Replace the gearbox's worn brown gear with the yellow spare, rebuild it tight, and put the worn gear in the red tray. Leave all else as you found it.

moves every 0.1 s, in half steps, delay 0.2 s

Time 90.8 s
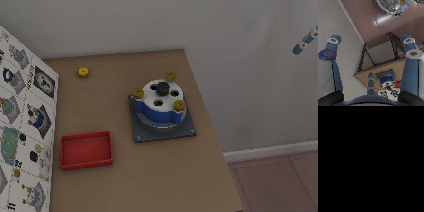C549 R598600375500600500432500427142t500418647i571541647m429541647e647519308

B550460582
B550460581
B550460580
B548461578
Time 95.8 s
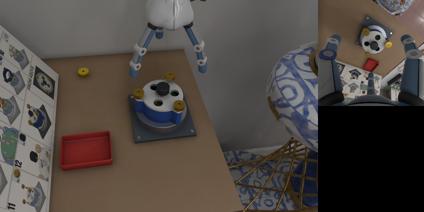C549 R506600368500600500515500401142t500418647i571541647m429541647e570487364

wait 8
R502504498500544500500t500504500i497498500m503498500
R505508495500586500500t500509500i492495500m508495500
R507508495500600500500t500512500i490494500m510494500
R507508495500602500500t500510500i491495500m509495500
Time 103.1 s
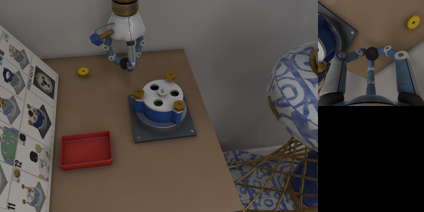C549 R484628395501600499469501595025t500480646i522513646m486508645e536519356

R500526500500514502500
R502518500t500512494i484490492m514492492
R502508500500500502500t500509496i487492494m511494494
R500502500t500507497i490494496m509496496
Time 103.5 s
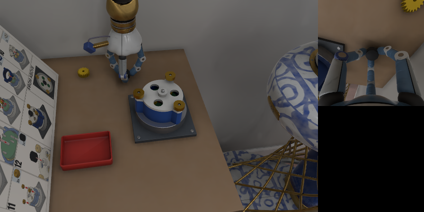C549 R482641397501600500506500600025t500480646i522513646m486508645e532527356

Rt500503499i497498499m503498499
Rt500499500i501500500m499500500
Ri501500500m499500500
Rt500498500i501501500m499501500
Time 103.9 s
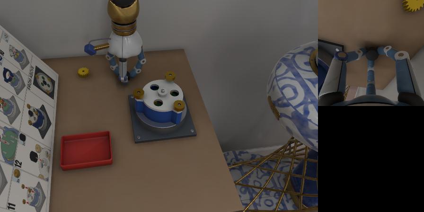C549 R483642397500600500507500600027t500479646i523513646m485509646e532528356

Rt500498500i501501500m498501500
Rt500495500i504502500m495503500
Ri503502500m493504500
Rt500496500i502501500m493504500
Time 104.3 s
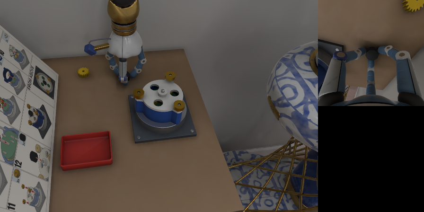C549 R483642397500600500507500600031t500477646i524514646m483509646e532528356

Ri499499500
Ri498499500
hold
hold
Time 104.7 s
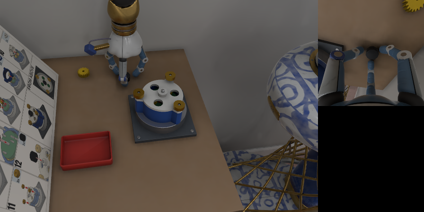C549 R483642397500600500507500600042t500472646i527515646m476514646e532528356

R500480500500502500500
R502456500500512500500t500502500i498499500m502499500
R509434494500546500500t500503499i495497498m505497498
R516420487500580500500t500516494i479488490m520488490
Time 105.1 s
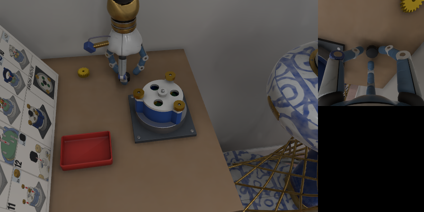C549 R482639397500600500508500600041t500471646i525515646m475514646e532526356

R531420478498594498500t500501500i497498500m502499500e535462447
R547428469498598498500t500512495i485491493m515492493
R560442459500600498500t500493503i510506505m490506505
R569460451500600498500t500494503m491505504
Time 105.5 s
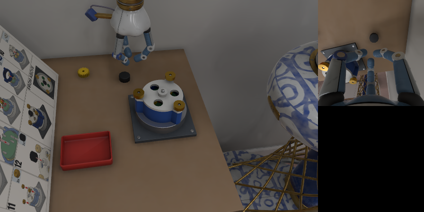C549 R486624395499600500555501583016t500481643i513507642m487507641e539518348

R576476448499600496500
R576492448497596496500e551490432
R561510457500582498500
R545524470499566496500
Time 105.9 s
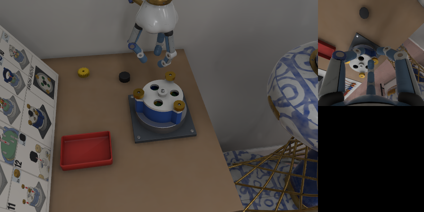C549 R503614383499600500599501512034t500475646i522513646m479512646e551509334

R524530484499540496500
R507530495500516498500
R502520500
R500506502500502500500
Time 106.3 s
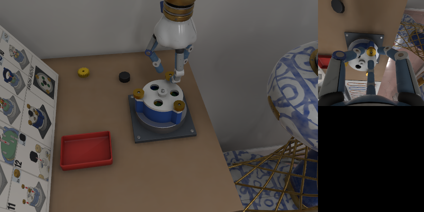C549 R511618378499600500596501472035t500475647i522513646m478513646e556511325

hold
hold
hold
R500502500
R500504500
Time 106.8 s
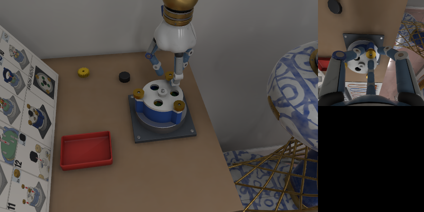C549 R511620378500600500595500469035t500475647i522513646m478513646e555513325

R500506500
R500506500
R500506500
R500506500
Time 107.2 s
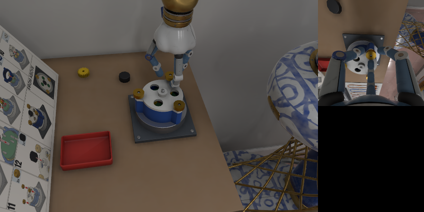C549 R511622378500600500595500470035t500475647i522513646m478513646e554513325

R500500500
Rm499501501
Rm499501501
hold
Rm499501501
hold
R500500500m499501501
R500498500
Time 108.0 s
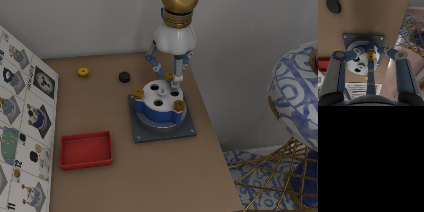C549 R511622378500600500595500470035t500474647i522513646m478512646e554513325

R500496500t500504500i497498500m503499501
Rt500505500i496497500m505498500
Rt500505500m505497499
Rt500505500i496498500m505497499
Rt500505500i496498500m505497500
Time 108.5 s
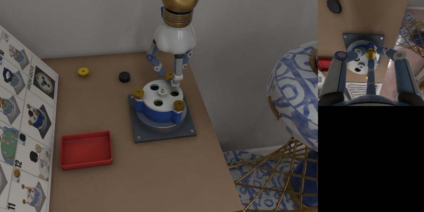C549 R511621378500600500595500470028t500478647i520511647m481512647e554513325

Rt500501500i496498500
R500500500t500501500i499499500m501499500
Rt500507497i493496496m507496496
Rt500513494i486492492m513492492
Rt500515492i482490489m517490489
Ri483490490m516490490
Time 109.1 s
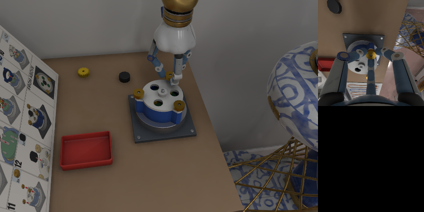C549 R511621377500600500595500470020t500482647i516510646m485509646e554513325

hold
R500498500t500514494
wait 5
R500496500
hold
Rt500514493i484489491
hold
R500498500500498500500
R500498500500464500500
R500498502500416500500
R500498502500392500500
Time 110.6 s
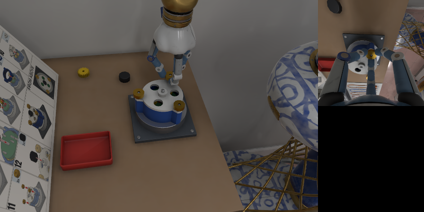C549 R511621377500600500595500470019t500483646i516510646m486509646e554513325

R500498502500386502500
R500498502500386502500e506472535
R500498502500384500500
R500498500500384500500i486487491
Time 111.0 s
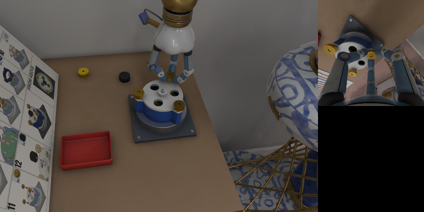C549 R511621378500600500595500533019t500483646i515510646m485509646e555506332

R500498500500386502500
R500498500500384502500
R500498500500384500500
R500498500500386500500e504484534
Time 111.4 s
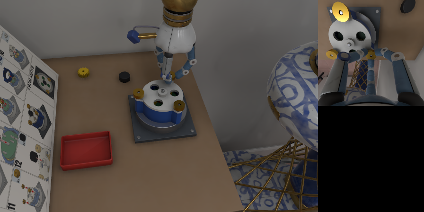C549 R511621378500600500534500594019t500483646i515510646m485509646e556501341

R500498500500384500500
R500498498500386500500
R500498498500384500500
R502498498500384500500
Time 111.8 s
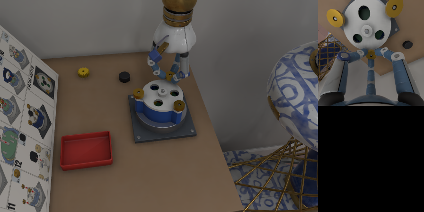C549 R511621378500600500439500579019t500483646i515510646m485509646e557497349

R502498498500384500500
R502498498500384500500
R502498500500386500500
R502498500500384498500
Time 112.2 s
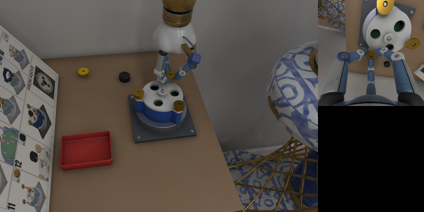C549 R511621378500600500400500502019t500483646i515510646m485509646e558494358

R502498500500384498500e503496526
R502498500500386500500
R502498500500386500500
R502498500500384500500
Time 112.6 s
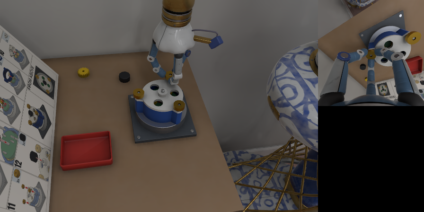C549 R511621378500600500436500423019t500483646i515510646m485509646e559493365

R502500500500386500500i487486491
R502500500502386500500
R502498502502386500500
R502500502500386500500
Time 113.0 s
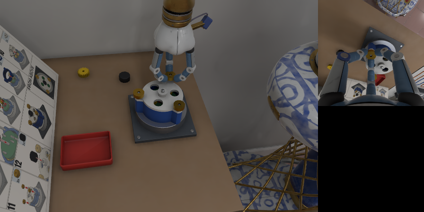C549 R511621377500600500520500402019t500483646i515509646m485509646e560492372

R502500502500386498500
R502500502500386498500
R502502502500386498500t500513494i487489492m514491492e504510558
R500500502500416500500t500506498i494495497m506496497e504512560
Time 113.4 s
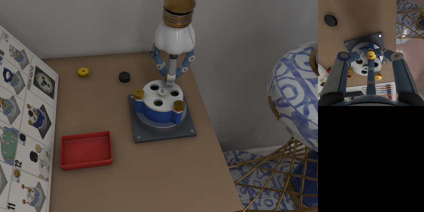C549 R511621377500600500588500453019t500482646i515509646m486509646e561493379

R500500502500460500500t500500499i500501500m499500500
R500502502500522500500t500499500i501500500m499501500e502506522
R500502502498582500500t500499500i502500500
R500500502498610500500t500498500i502500500m499501500
